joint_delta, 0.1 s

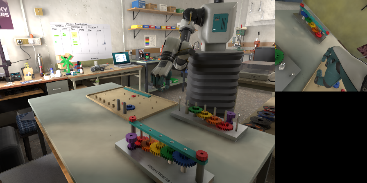R joints 25 12 92 -5 -82 25, 553 -348 937, 1 0 -100, 89 -45 1, 16, tips 17 25 107, 17 69 107, 6 44 74, -10 40 66, -21 39 59. Torso joints 405. Base. Camera 1265 -348 1160, -94 -16 -30, -16 99 -3

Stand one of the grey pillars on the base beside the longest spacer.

R493562490539506532499t500499501i500500500m500500499r500500500l500500500 B500500500
